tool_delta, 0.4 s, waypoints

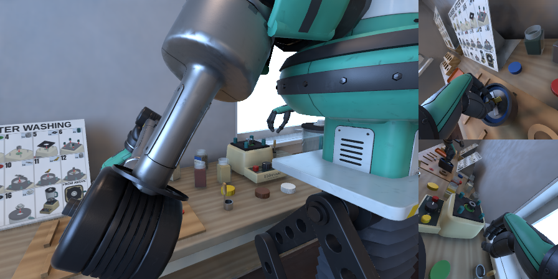R 305 193 942, -26 96 2, -96 -26 6, 10, tips 15 35 124, 21 59 125, 4 60 125, -12 60 122, -27 62 109. L -248 268 518, 0 100 0, 100 0 -1, 0, tips 15 -36 124, 16 -56 125, 7 -45 63, -10 -42 57, -21 -41 52. Base. Camera 343, -1 24 97, 100 3 0

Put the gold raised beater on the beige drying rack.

R500500500500500500501t500500500i500500500m500500500r500500500l500500500 L500500491t501493498i501506498m500500499r500499499l500499499 B500500500
